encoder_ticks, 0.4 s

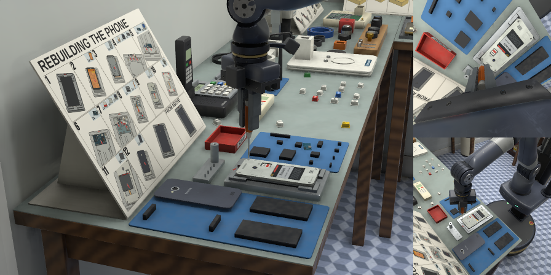R joints 0 36 73 0 70 121, 558 0 99, 0 0 -100, -86 52 0, 13. Torso joints 380. Base. Camera 253 1055 537, 32 -86 -39, -94 -34 -2
2050,2459,2883,2051,2849,3424,13,380,0,0,2048

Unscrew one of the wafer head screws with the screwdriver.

2049,2461,2884,2049,2847,3939,0,380,0,0,2048
